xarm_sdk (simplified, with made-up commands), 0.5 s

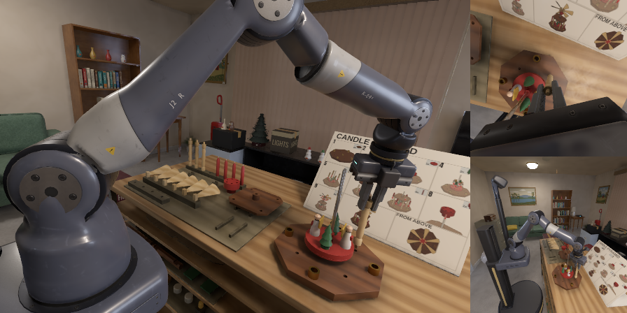R 545 -337 1037, 15 9 -98, 51 -86 0, 16. Base. Camera -52 -377 1287, 77 57 -30, 61 -79 7
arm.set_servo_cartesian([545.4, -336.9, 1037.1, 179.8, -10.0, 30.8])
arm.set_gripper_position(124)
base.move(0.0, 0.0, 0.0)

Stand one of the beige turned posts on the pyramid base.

arm.set_servo_cartesian([545.7, -336.3, 1031.8, 179.8, -10.0, 30.8])
arm.set_gripper_position(86)
base.move(0.1, 0.2, 0.0)
